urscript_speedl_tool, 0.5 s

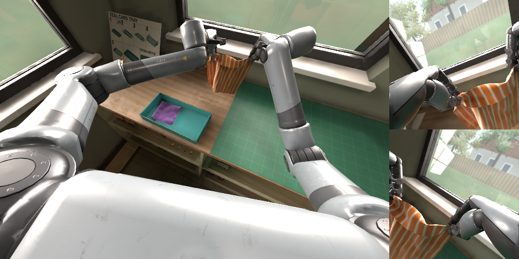R 260 341 575, -19 91 37, 16 -34 93, 0, tips 16 37 124, 24 51 125, 6 51 125, -13 47 121. L 88 342 606, 31 91 28, -16 34 -93, 0, tips 16 -36 124, 24 -51 125, 6 -49 125, -13 -48 121. Base. Head 10 60. Camera 1421, 0 87 50, 100 0 0

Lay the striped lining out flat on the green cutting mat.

speedl(in_tool([0.000, 0.000, 0.000, 0.00, 0.00, 0.00]), a=5) # right
rq_move(255) # right
set_thumb([0.000, 0.000, 0.000]) # right
set_index([0.000, 0.000, 0.000]) # right
set_middle([0.000, 0.000, 0.000]) # right
set_ring([0.000, 0.000, 0.000]) # right
speedl(in_tool([0.000, 0.000, 0.000, 0.00, 0.00, 0.00]), a=5) # left
rq_move(255) # left
set_thumb([0.000, 0.000, 0.000]) # left
set_index([0.000, 0.000, 0.000]) # left
set_middle([0.000, 0.000, 0.000]) # left
set_ring([0.000, 0.000, 0.000]) # left
set_base([0.000, 0.000, 0.000])
set_head([0.00, 0.00])
